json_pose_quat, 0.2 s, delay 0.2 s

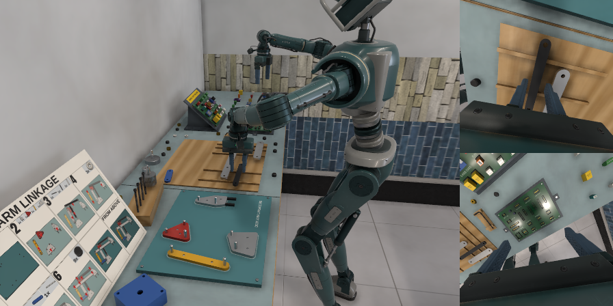R 537 -266 241, 0 0 -100, 0 -100 0, 110. L 358 336 43, 0 0 -100, 94 33 0, 34. Base. Camera -199 1373 652, 45 -79 -42, -87 -49 -1
{"right": {"position": [0.537, -0.266, 0.241], "rotation": [0.000, -1.000, 0.000, 0.000], "gripper": 0.110}, "left": {"position": [0.358, 0.336, 0.043], "rotation": [0.000, -0.577, -0.817, -0.003], "gripper": 0.034}, "base": [0.000, 0.000, 0.000]}

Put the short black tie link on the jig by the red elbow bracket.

{"right": {"position": [0.537, -0.266, 0.240]}, "left": {"position": [0.356, 0.337, 0.027], "rotation": [0.000, -0.581, -0.814, 0.002], "gripper": 0.012}}
